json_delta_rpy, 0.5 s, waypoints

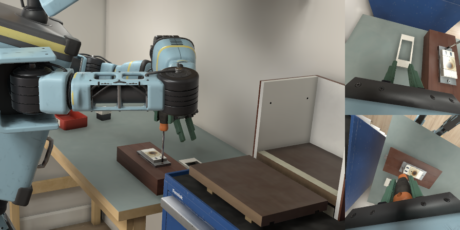R 429 -52 203, 1 0 -100, -74 67 -1, 33. L 559 79 86, 12 -63 -77, -98 -18 0, 30. Base. Camera -88 -1563 728, 32 90 -31, 95 -32 5

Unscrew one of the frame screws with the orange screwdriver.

{"right": {"position": {"x": -0.9, "y": 0.4, "z": 4.6}, "rotation": {"roll": -0.2, "pitch": 0.5, "yaw": -39.1}, "grip": 0.00}, "left": {"position": {"x": 0.1, "y": -0.1, "z": 0.3}, "rotation": {"roll": 0.0, "pitch": -0.2, "yaw": 0.0}}, "base": {"forward": -0.1, "left": 0.2, "turn_left": 0.0}}
